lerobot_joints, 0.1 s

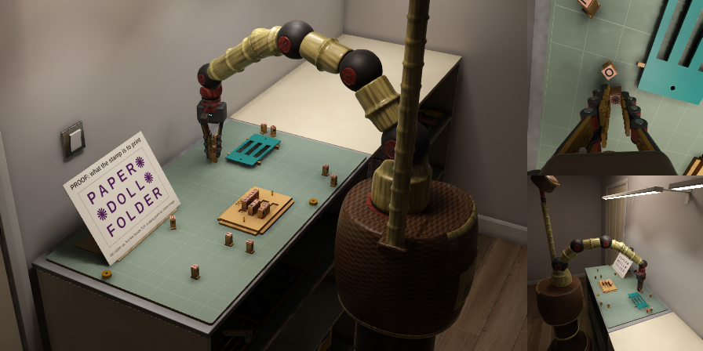R joints 13 44 27 55 0 54 60, 755 -165 961, -1 0 -100, -95 -30 1, 15. Torso joints 331. Base. Camera -510 1759 2228, 42 -75 -51, -87 -49 0
{"j1.pos": 12.9, "j2.pos": 44.3, "j3.pos": 27.2, "j4.pos": 54.8, "j5.pos": -0.1, "j6.pos": 54.0, "j7.pos": 59.6, "grip.pos": 12, "t1.pos": 331.1, "forward.pos": 0.0, "left.pos": 0.0, "turn_left.pos": 0.0}

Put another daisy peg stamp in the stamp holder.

{"j1.pos": 13.0, "j2.pos": 43.3, "j3.pos": 27.2, "j4.pos": 55.4, "j5.pos": 0.3, "j6.pos": 54.2, "j7.pos": 59.2, "grip.pos": 7, "t1.pos": 331.1, "forward.pos": 0.2, "left.pos": 0.1, "turn_left.pos": 0.0}
